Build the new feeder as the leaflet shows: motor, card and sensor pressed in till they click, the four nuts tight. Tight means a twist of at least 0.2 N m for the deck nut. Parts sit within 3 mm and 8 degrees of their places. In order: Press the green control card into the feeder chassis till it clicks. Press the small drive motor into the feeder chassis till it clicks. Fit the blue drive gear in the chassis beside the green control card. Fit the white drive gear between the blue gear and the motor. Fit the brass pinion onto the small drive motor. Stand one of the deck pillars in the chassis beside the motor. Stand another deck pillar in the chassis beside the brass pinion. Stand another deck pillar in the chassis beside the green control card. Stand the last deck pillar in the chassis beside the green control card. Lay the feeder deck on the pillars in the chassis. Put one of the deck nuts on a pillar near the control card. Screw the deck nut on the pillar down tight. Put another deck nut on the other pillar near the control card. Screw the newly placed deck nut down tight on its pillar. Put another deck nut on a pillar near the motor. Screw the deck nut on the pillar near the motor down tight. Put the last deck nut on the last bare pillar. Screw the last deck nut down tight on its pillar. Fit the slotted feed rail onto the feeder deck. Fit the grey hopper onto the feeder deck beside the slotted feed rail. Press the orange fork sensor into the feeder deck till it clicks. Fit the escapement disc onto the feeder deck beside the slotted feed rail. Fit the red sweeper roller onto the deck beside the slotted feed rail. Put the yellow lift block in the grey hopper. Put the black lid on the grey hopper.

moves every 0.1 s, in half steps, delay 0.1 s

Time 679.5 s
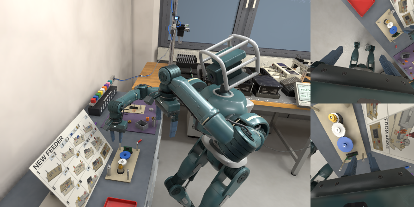C528 R458679465501600499402501521033e487635532 L520612406500600501461499592110e565591361

R512500602502504500500
R510498602500504500500
R511498600500504498500
R511498600502504498500
R513498599502504500500
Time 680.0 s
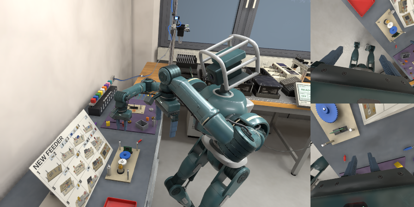C528 R461679492502600500403502524033e496634556 L520612406500600501461499592110e565591361

R515498599500504500500
R517498599500504500500
R519500596500504500500
R523500595500504498500
R523500599502504498500
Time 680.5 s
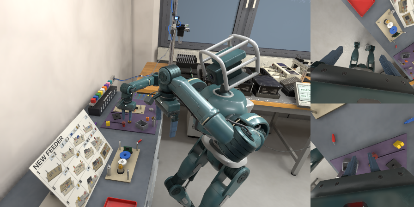C528 R466679519501600499404501528033e511630576 L520612406500600501461499592110e565591361

R527498597502506500500
R531498596500506500500
R533498594500504500500
R533498594500504500500
R533500594500506500500
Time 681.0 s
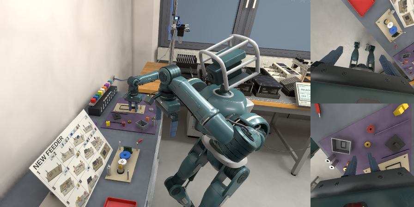C528 R474678545501600500405501532033e532623590 L520612406500600501461499592110e565591361

R536502593500506498500e576476522
R538500590502506500500
R540500590502506500500
R540502590500506500500
R540500590500506500500
